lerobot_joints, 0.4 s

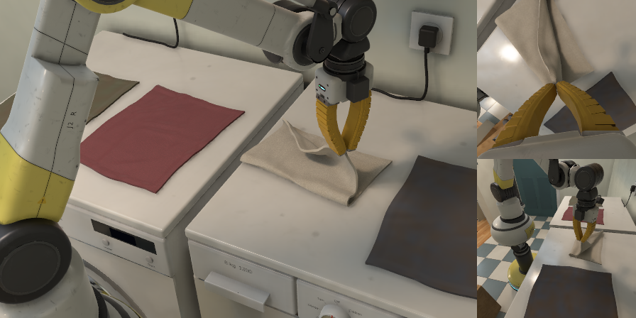R joints 24 31 126 0 90 -84, 551 -237 86, -1 0 -100, 86 -51 -1, 0. Torso joints 82. Camera -336 -608 830, 65 44 -62, 50 -86 -8
{"j1.pos": 24.3, "j2.pos": 31.3, "j3.pos": 126.0, "j4.pos": -0.2, "j5.pos": 90.4, "j6.pos": -83.7, "grip.pos": 0, "t1.pos": 81.8}

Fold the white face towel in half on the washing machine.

{"j1.pos": 24.3, "j2.pos": 31.3, "j3.pos": 126.1, "j4.pos": -0.3, "j5.pos": 90.1, "j6.pos": -83.6, "grip.pos": 0, "t1.pos": 81.8}
